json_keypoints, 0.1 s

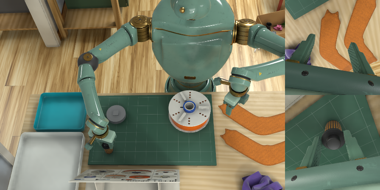R 602 -356 86, 0 0 -100, -24 -97 0, 42. L 466 190 257, -1 0 -100, -82 57 0, 64. Base. Camera 1274 23 1571, -53 -14 -83, -12 99 -9
{"right": {"points": [602.4, -355.7, 206.0, 609.9, -325.6, 86.0, 595.0, -385.9, 86.0]}, "left": {"points": [466.5, 190.4, 376.8, 431.1, 214.0, 257.0, 500.4, 166.3, 256.6]}, "base": [0.0, 0.0, 0.000]}

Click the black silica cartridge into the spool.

{"right": {"points": [602.4, -355.8, 204.2, 609.7, -325.9, 84.2, 594.9, -386.1, 84.3]}, "left": {"points": [466.0, 189.6, 375.8, 431.4, 213.4, 255.8, 500.9, 166.1, 255.8]}, "base": [-0.1, 0.0, 0.000]}
